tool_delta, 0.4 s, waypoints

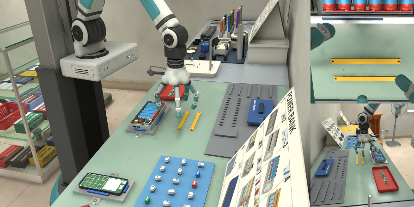R 44 512 1039, -2 100 0, 95 2 30, 110, tips 0 -67 147, 112 -37 129, 35 49 147, -37 50 147, -112 -36 129. Base. Camera 1343, -3 44 90, 100 7 0

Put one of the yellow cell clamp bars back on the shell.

R491521520501500535470t500513500i500500500m489484497r510486500l500500500 B500500500
